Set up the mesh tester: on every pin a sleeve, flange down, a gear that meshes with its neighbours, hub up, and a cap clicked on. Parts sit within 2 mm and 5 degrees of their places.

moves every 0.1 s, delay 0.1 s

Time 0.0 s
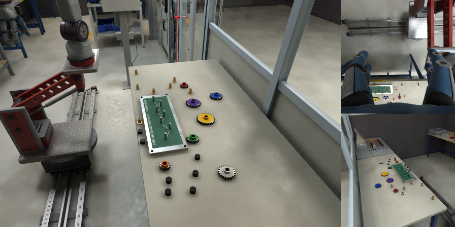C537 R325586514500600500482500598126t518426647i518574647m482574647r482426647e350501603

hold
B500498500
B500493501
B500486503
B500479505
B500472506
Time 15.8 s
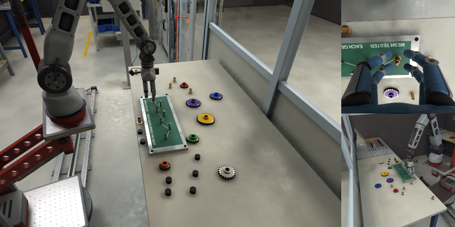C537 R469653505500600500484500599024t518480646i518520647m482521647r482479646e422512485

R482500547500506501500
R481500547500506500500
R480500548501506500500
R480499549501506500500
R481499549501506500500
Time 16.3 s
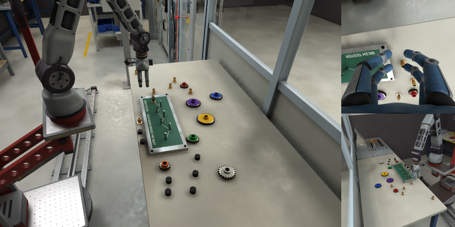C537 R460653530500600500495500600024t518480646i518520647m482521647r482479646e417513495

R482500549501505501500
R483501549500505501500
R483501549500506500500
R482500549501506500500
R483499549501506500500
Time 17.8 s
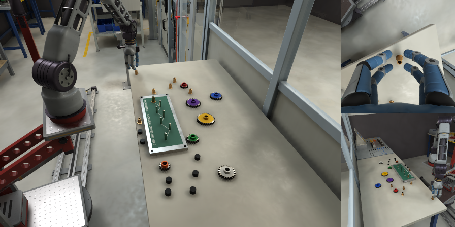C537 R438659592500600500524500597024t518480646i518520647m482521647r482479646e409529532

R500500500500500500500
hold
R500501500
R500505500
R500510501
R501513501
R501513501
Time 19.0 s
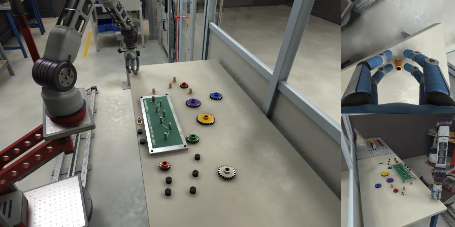C537 R438666593500600500524500597024t518480646i518520647m482521647r482479646e411533535

hold
Rt500501500i500498500m500498500r500501500
R500501501t500505500i500495500m500495500r500505500
Ri500495500m500495500
Rt500504500i500495500m500495500r500505500
Rt500504500i500496500m500495500r500505500
Rt500503499i500495498m500495498r500505498
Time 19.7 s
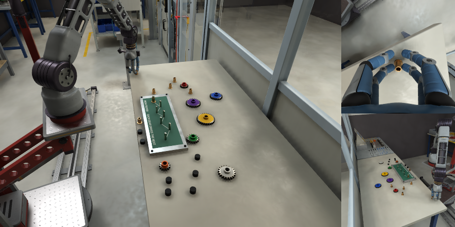C537 R438666593500600500524500597014t518485646i518515647m482515647r482484646e411533535

Rt500511496i500484493m500484493r500516494
R499499500t500517492i500475487m500474486r500526487
R500494499m500474487
R501488497t500509495i500487493m500477489r500522489
R504478492500502500500t500507496i500490495m500481491r500519491
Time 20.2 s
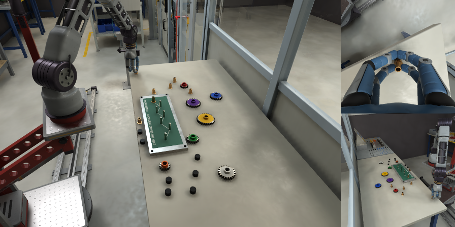C537 R438664592500600500524500597000t518493644i518504642m482513646r482487646e410532535

R507470486500504500500t500505497i500492496m500483492r500517492
R512469473500506500500t500504498i500494497m500484493r500515493
R517474462500507500500m500485493
R521482453500508500500i500493497m500484493r500516493
R523490451499508500500t500505498m500483493
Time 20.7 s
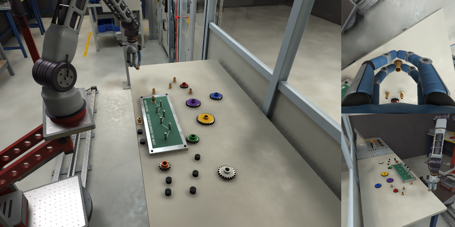C537 R444650579500600501533499594000t518492644i518504642m482513646r482486646e409522522

R523496451499508500500
R523499451499508500500
R522499450500509500500m500484493
R522499449500509500500
R522499449499508500500i500494497r500515494
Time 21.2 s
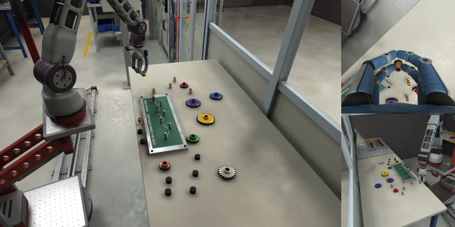C537 R456649552500600501548499588000t518492644i518504643m482513646r482486646e413515507

R523500451499508500500t500504498m500485494
R523501452499508499500
R524501451499508499500r500514494
R523500450499508500500i500495498
R522498450500508500500
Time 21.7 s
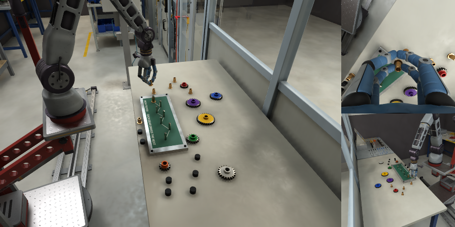C537 R468649525500600501560500580000t518492644i518504643m482513646r482486646e417513494

R521500450500508500500
R520502450499508500500i500494497
R519503457499508500500
R516503466499508499500
R512503479499507499500
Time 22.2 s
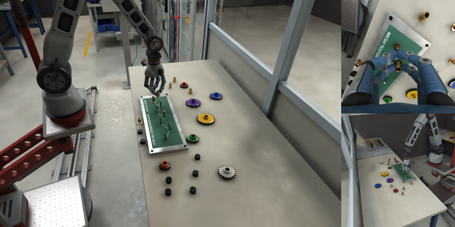C537 R478649500499600501572499570000t518492644i518504643m482513646r482486646e422512482

R506503489499505500500
R503502496
hold
hold
hold
R499502501
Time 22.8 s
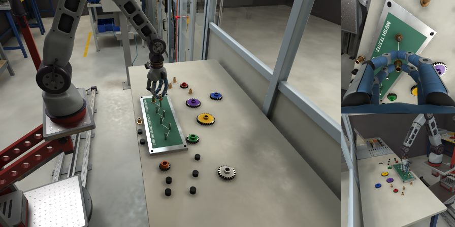C537 R481650495500600500576500565000t518492644i518504643m482513646r482486646e425513480

R499505502
R500507501
R500507501
R500509501
R499512501
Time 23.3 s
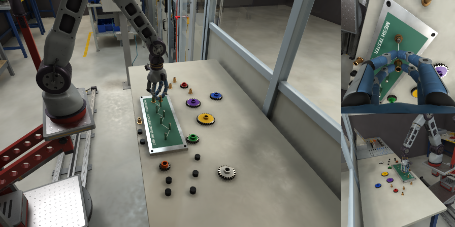C537 R481653496500600500576500566000t518492644i518504643m482513646r482486646e427514481

R500515500
R500516500
R500515500
R500513501
R500508501
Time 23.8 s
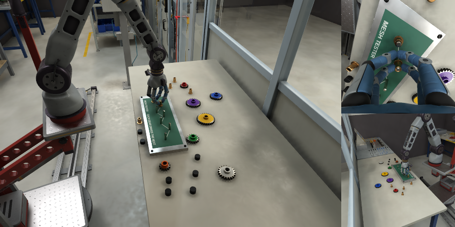C537 R480660496500600500576500566000t518492644i518504643m482513646r482486646e432518482

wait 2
R500500500t500503499i500496498m500487495r500513495
Rt500497501i500504501m500495498r500505498
R500499500t500490502i500513503m500504500r500497500
Rt500488502i500516504m500508501r500494501
R501498500m500508501r500493501
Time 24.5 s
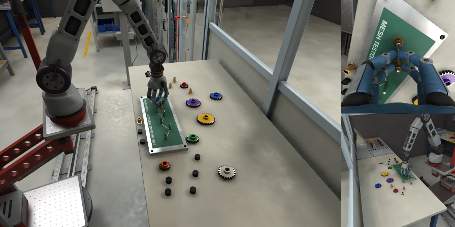C537 R481662496500600500576500565000t518490645i518506643m482513646r482486646e434518483

R501497500r500495501
R501494500m500502500r500498500
R500490500i500501500
R499482501500498500500
R497477506500496500500
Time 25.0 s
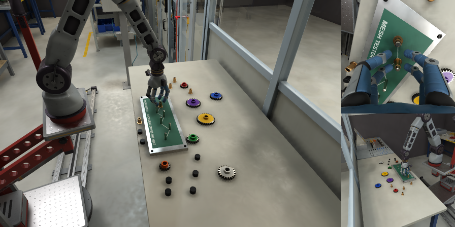C537 R481659496500600500576500566025t518479646i518520647m482521647r482479647e432517482

R492483524500494500500
R486493542500492500500
R484499550500491500500
R485501549500490500500
R486502549500490500500
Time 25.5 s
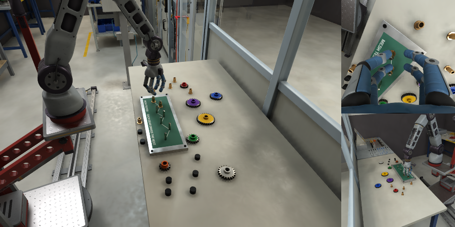C537 R476653511500600500567500574025t518479646i518520647m482521647r482479647e424514488

R486502548501491500500
R488509538501491500500
R491515525501491500500
R496515513501492501500
R499511504500495501500
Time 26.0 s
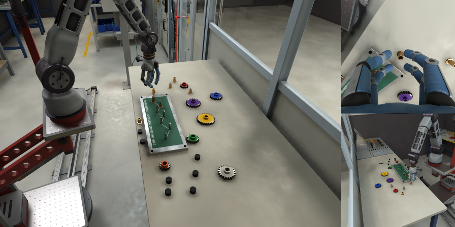C537 R470656533500600500553500585025t518479646i518521647m482521647r482479647e424518500

R500506500500497500500
hold
hold
hold
R500505500
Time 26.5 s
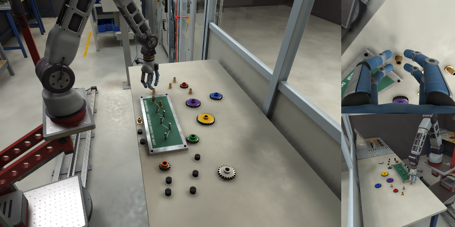C537 R469659534500600500549500587025t518479646i518521647m482521647r482479647e426519502

R500509500
R500513501
R499513501
R499510501
R499505500
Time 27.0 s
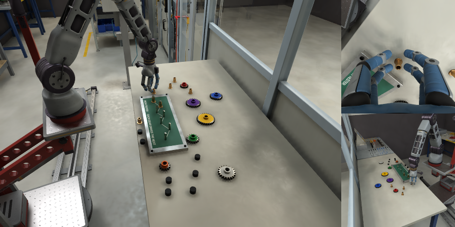C537 R469665534500600500549500587025t518479646i518521647m482521647r482479647e428522504

hold
R500501500
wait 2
R500501500t500503500i500496500m500497500r500503500
Rt500504500i500495500m500495500r500505500
R500501500t500504500i500495500m500495500
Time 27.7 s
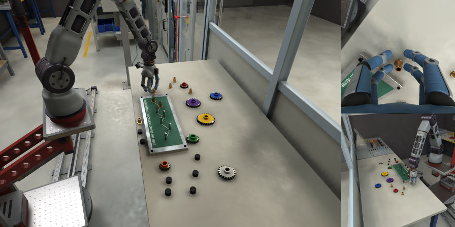C537 R469666534500600500549500587022t518481646i518519647m482520647r482481647e429522505

Rt500504500i500495500m500495500r500505500
Rt500504500i500496500m500495500r500505500
Rt500504499i500493498m500494498r500506498
Rt500511495i500483492m500482492r500517492
R500499500t500517491i500474485m500472485r500527485
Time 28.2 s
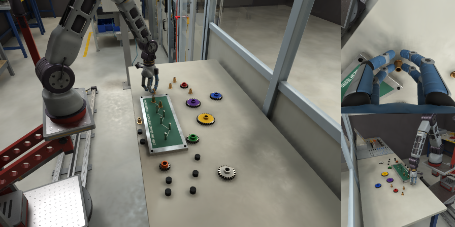C537 R469666534500600500549500587007t518487646i518511646m482514647r482486647e429523505

R501495500t500513493i500480489m500475487r500525487
R501488499t500509496i500487493m500477488r500523489
R501479494500498500500t500508496i500488494m500478489r500522489
R501471486500496500500
R502469475500494500500t500508496r500522490
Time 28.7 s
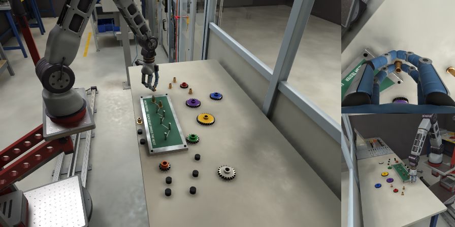C537 R469659532500600500547500588000t518492643i518503642m482513646r482487645e427520502

R503472464500492500500i500488494
R504481455500490500500r500521490
R505489450500490500500
R506495448499490500500i500489494m500479490
R506498448499490500500
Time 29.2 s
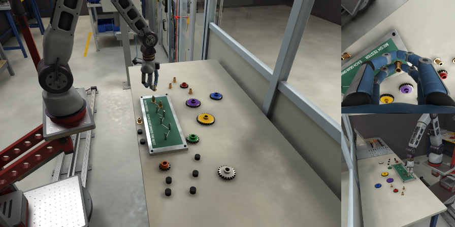C537 R471649511500600501532499595000t518492643i518503642m482513646r482487646e419511487

R506502448499490500500
R505506449499491500500
R505506457499491500500
R505504466499490500500
R503503478499492500500
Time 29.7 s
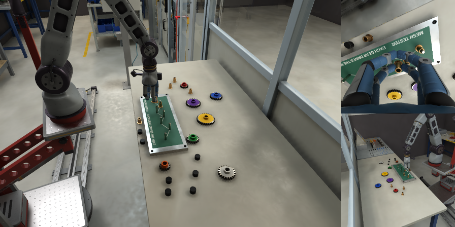C537 R474650485500600501515499599000t518492643i518503642m482513646r482487646e420510476

R502502488500495500500
R501501495500497500500
hold
hold
hold
R500502500
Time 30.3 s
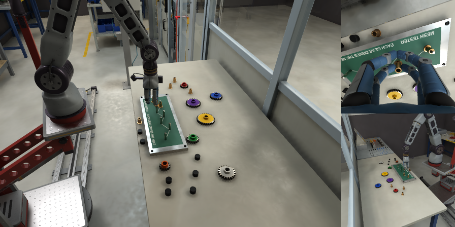C537 R474651480500600501507499600000t518492643i518503642m482513646r482487646e421511473

R500504501
R499506501
R500506500
R501508500
R501510500
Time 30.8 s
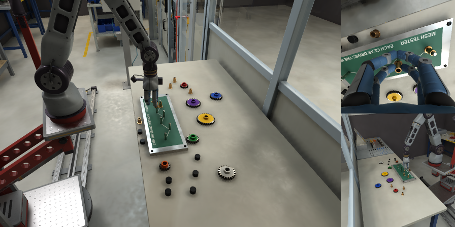C537 R474653480499600501507500600000t518492643i518503642m482513646r482487646e423512473

R500513500
R500515500
R499515500
R499513500
R499507500
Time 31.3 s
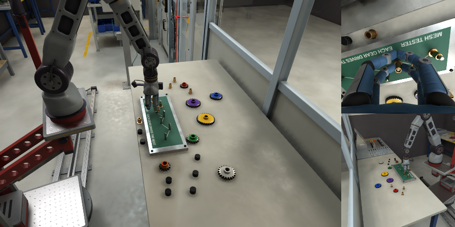C537 R474660480500600501507499600000t518492643i518503642m482513646r482487646e429515474

hold
hold
hold
Rt500507496r500520490
R500499500t500503499i500496498m500486494r500514494
Rt500494501i500508502m500498498r500502498
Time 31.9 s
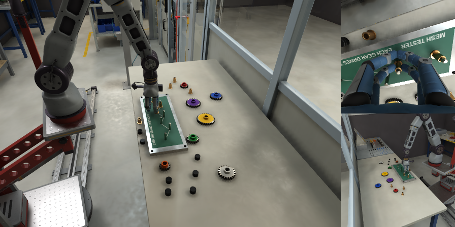C537 R474662480500600501507499600000t518492643i518503642m482513646r482487646e431516474

R501498500t500488503i500516504m500506501r500493501
Ri500516504m500508501r500492501
R500498500m500508501r500492501
R500495500t500497501m500504501r500496501
R500490500m500501500r500499500
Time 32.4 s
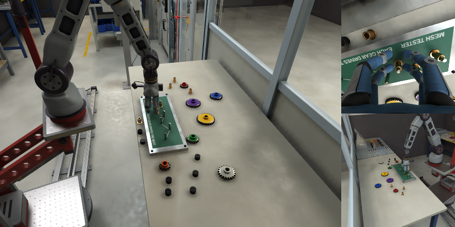C537 R474661480500600501507499600022t518481646i518519646m482520646r482480646e430515474

R500482501r500501500
R502475504500499500500
R508476519500498500500
R515484535500498500500
R518492545500498500500
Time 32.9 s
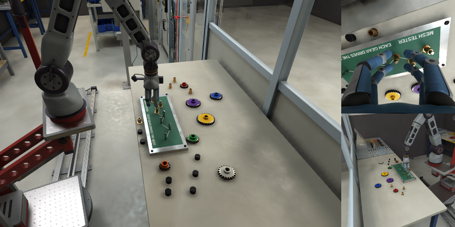C537 R476651484500600501506499600025t518479647i518520646m482521647r482479647e422511474

R518496548500498500500
R518498548500497500500
R519498547500497500500
R519500547
R519501549501498500500
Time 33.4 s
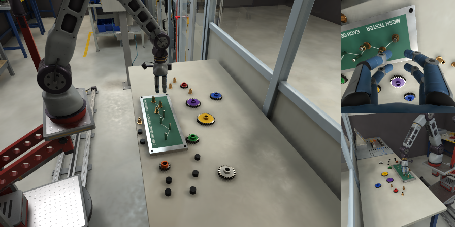C537 R486649508500600500502500600025t518479647i518520646m482521647r482479647e427515486

R519500548501497500500
R519499547
R518500546501498500500
R517502546501497500500
R518503545500497499500
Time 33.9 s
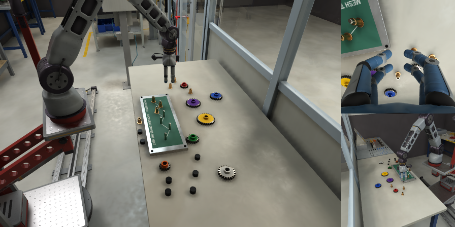C537 R496649534499600500498500600025t518479647i518520646m482521647r482479647e435524499

R519503546500498499500
R519507546501498500500
R519512545501498500500
R514517535500497500500
R509520523
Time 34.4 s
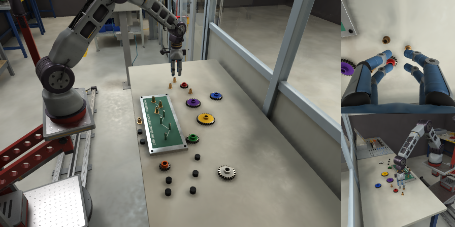C537 R507652558499600500493500600025t518479647i518520646m482521647r482479647e443537513

R505517512501498499500
R502511504
R500504500
hold
hold
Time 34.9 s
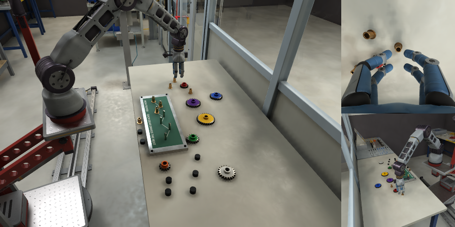C537 R509659565500600500490500600025t518479647i518520646m482521647r482479647e446544518

R500500500
R500501500
R500506500
R499511500
R499513501
R499511501
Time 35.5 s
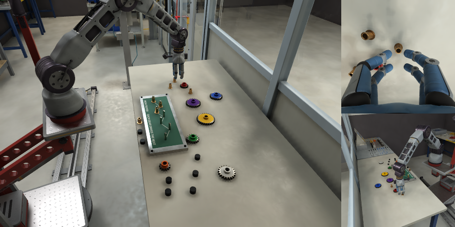C537 R509662564500600500490500600025t518479647i518520646m482521647r482479647e447545518

R499509500
R499506500
R500504500
hold
hold
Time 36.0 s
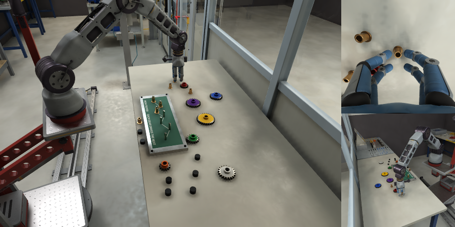C537 R509666565500600500490500600025t518479647i518520646m482521647r482479647e448547519

hold
Rt500504500i500497500m500497500r500503500
Rt500505500i500495500m500495500r500505500
Rt500505500
Rt500505500i500495500m500495500r500505500
Rt500504500i500495500m500495500r500505500
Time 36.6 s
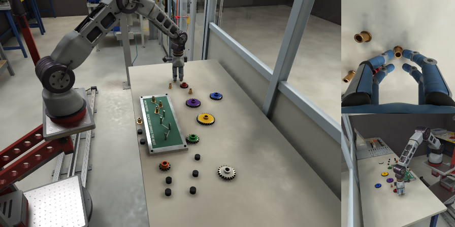C537 R509666565500600500490500600016t518485647i518516646m482517647r482484647e448547519

Rt500508497i500488496m500488496r500511496
Rt500518491i500475487m500476488r500524488
Rt500522488i500469482m500473484r500527484
R500497499t500517491i500475487m500484491r500516491
R499491499t500517493i500476489m500485493r500515493
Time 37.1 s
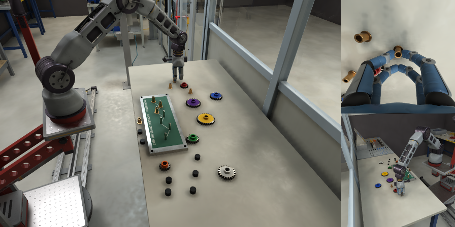C537 R509666565500600500490500600009t518488646i518513646m482505642r482495642e448547519

R499483494t500513495i500480492m500489496r500511496
R497476487t500508497i500487495m500496499r500504499
R496473474500499500500t500506498i500490497m500499500r500501500
R494476462t500506498i500492497m500501500r500499500
R493482452500498501500t500505498i500493497
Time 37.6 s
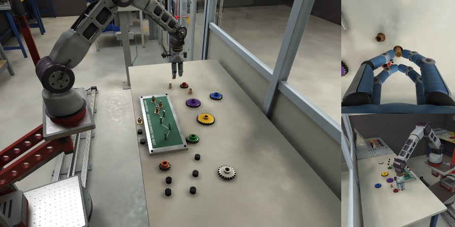C537 R507655557501600500489500599011t518487647i518514647m482507644r482494644e444539514

R492488448m500501500r500499500
R492493446499499500500
R492497446499499500500i500493498
R492499447t500506498i500492498m500499500r500501500
R493500449499498500500t500507497i500490496m500498499r500503499
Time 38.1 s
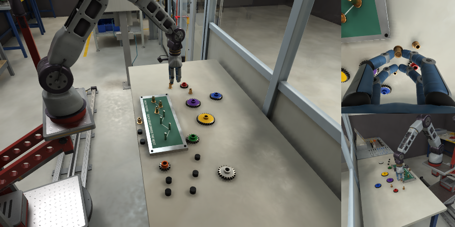C537 R502651529500600501487499599012t518487647i518514647m482508644r482492644e439526498

R493499449i500489496m500497499
R493500446500499501500r500503499
R493500445500499501500t500507497m500497499
R493500447
R492500448499498500500i500489496r500503499
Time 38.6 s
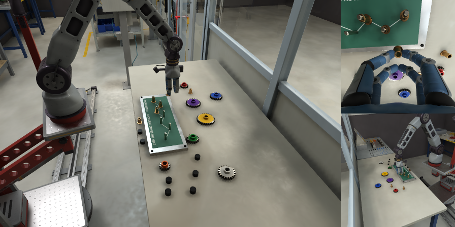C537 R498651500500600501485499599011t518487647i518514647m482507644r482493644e436520484

R492501448
R492501453
R493499460499499500500t500508497i500487495m500496498r500504498
R495498471t500509497m500495498r500505498
R496499482500499500500
